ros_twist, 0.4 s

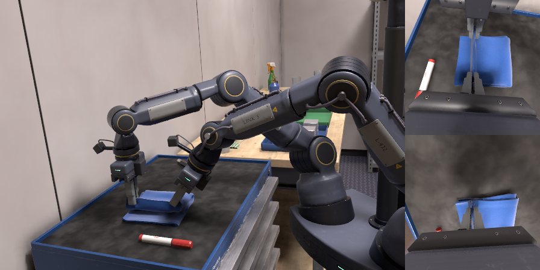R 610 -276 51, 0 0 -100, -66 -75 0, 5. L 515 -199 54, 44 -38 -81, -65 -76 0, 4. Camera 801 708 491, -37 -89 -27, -91 40 -7

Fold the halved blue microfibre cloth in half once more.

right_twist: {linear: {x: 0.009, y: 0.014, z: -0.032}, angular: {x: 0.01, y: 0.01, z: 0.00}}
right_gripper: {position: 0.024}
left_twist: {linear: {x: 0.009, y: 0.013, z: -0.036}, angular: {x: 0.01, y: 0.02, z: -0.02}}
left_gripper: {position: 0.024}
